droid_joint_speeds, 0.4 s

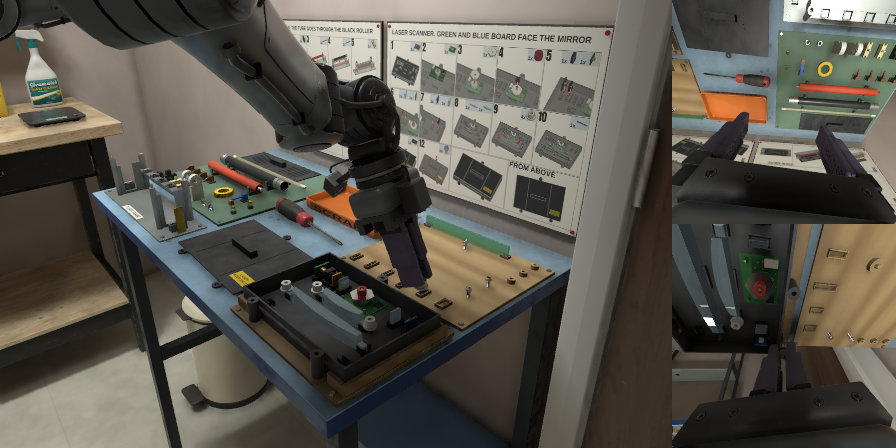R joints -19 28 -36 99 36 -73 82, 261 -310 67, 11 -36 -93, 96 28 0, 12. L joints -22 -1 -4 125 -34 -93 31, 323 170 235, 19 -2 -98, 12 99 0, 94. Torso joints 728. Base. Camera -147 -679 385, 56 72 -41, 78 -62 -3

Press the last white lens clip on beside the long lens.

[-0.36, -0.06, 0.06, 0.06, 0.38, 0.03, 0.27, 1.00, 0.00, 0.00, 0.00, 0.00, 0.00, 0.00, 0.00, 0.00, 0.000, 0.000, 0.000, 0.000]
